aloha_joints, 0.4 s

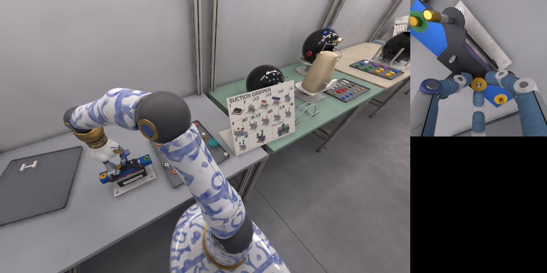R joints -17 28 19 89 -10 65 -69, 480 253 119, 0 0 -100, -29 96 0, 23, tips 0 -19 147, 19 9 147, -16 9 147. Torso joints 513. Base. Head -30 47. Camera 9 111 657, 59 -34 -73, -50 -87 0
[-0.301, 0.481, 0.332, 1.557, -0.167, 1.131, -1.196, 0.16, 0.000, -0.019, 0.147, 0.019, 0.009, 0.147, -0.016, 0.009, 0.147, 0.513, 0.000, 0.000, 0.000, -0.524, 0.819]

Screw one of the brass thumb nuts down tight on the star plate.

[-0.195, 0.503, 0.482, 1.557, -0.246, 1.143, -1.999, 0.19, 0.000, -0.021, 0.146, 0.020, 0.009, 0.147, -0.018, 0.011, 0.147, 0.513, 0.000, 0.000, 0.000, -0.524, 0.819]
